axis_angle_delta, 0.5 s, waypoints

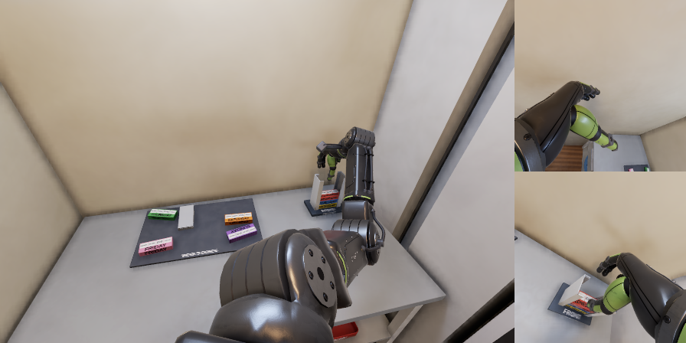R -83 -824 990, 4 -9 -100, 34 -93 10, 59, tips 15 10 124, 24 84 126, 6 84 125, -10 40 63, -22 40 57. L 431 44 1547, 43 -68 -59, -80 -59 10, 96, tips 15 12 123, 21 -106 124, 4 -106 125, -13 -107 122, -28 -104 102. Base. Head -79 33. Camera 36 -90 1449, 16 -82 -55, -98 -19 0

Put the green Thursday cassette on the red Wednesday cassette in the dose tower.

right position: 9.9 2.8 1.5; rotation: -0.97 -0.04 -0.25 7.8; gripper: 5.9; thumb: 0.0 0.0 0.0; index: 0.0 0.0 0.0; middle: 0.0 0.0 0.0; ring: 0.0 0.0 0.3; little: 0.1 -0.1 0.3
left position: 0.1 0.0 -0.1; rotation: -0.28 0.96 0.00 0.1
base: 0.0 0.0 0.0
head: 0.1 0.0
